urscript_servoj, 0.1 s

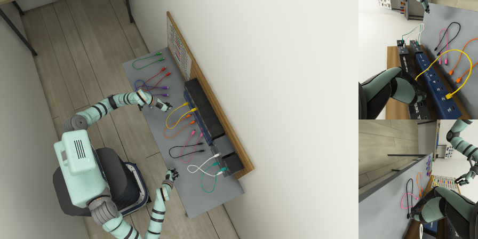R joints 19 56 -24 128 62 -57 -30, 456 -188 950, 71 -8 -70, 11 99 0, 0, tips 13 32 105, 14 47 105, 5 36 62. L joints 49 34 -10 111 73 -101 -12, 573 176 1109, 66 25 -71, -35 94 0, 0, tips 12 -32 104, 13 -47 105, 5 -36 62. Torso joints 281. Base. Camera 327 -414 2576, 17 31 -94, 90 -43 2
servoj([0.3367, 0.9755, -0.4275, 2.2342, 1.0893, -0.9983, -0.5263]) # right
rq_move(255) # right
set_thumb([0.013, 0.032, 0.105]) # right
set_index([0.014, 0.047, 0.105]) # right
set_middle([0.005, 0.036, 0.062]) # right
servoj([0.8514, 0.5849, -0.1816, 1.9399, 1.2667, -1.7655, -0.2144]) # left
rq_move(255) # left
set_thumb([0.012, -0.032, 0.104]) # left
set_index([0.013, -0.047, 0.105]) # left
set_middle([0.005, -0.036, 0.062]) # left
set_torso([0.281])
set_base([0.000, 0.000, 0.0000])

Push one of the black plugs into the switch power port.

servoj([0.3436, 0.9691, -0.4323, 2.2338, 1.0856, -1.0069, -0.5203]) # right
set_index([0.014, 0.047, 0.106]) # right
servoj([0.8465, 0.5883, -0.1760, 1.9379, 1.2697, -1.7611, -0.2214]) # left
set_thumb([0.013, -0.031, 0.104]) # left
set_index([0.014, -0.047, 0.106]) # left
set_middle([0.005, -0.036, 0.063]) # left
set_base([-0.002, -0.055, 0.0002])
